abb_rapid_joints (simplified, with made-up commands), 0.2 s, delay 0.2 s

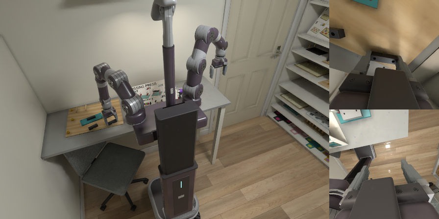R joints 59 9 4 115 0 52 -59, 231 -471 329, 0 0 -100, 0 -100 0, 94. L joints 26 40 38 90 0 12 -10, 377 345 25, 0 0 -100, 27 -96 0, 71. Torso joints 906. Base. Camera -851 275 1094, 73 -22 -65, -33 -94 -5
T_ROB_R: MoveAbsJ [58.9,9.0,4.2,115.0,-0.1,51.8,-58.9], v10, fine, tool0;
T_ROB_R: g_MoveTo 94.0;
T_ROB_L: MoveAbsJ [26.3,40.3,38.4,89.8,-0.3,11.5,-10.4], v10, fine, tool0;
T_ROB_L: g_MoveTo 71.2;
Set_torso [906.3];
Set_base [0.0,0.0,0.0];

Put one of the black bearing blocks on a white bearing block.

T_ROB_L: MoveAbsJ [26.3,38.3,38.1,91.2,-0.3,12.5,-10.5], v60, fine, tool0;
T_ROB_L: g_MoveTo 61.3;
Set_base [0.0,0.1,0.0];
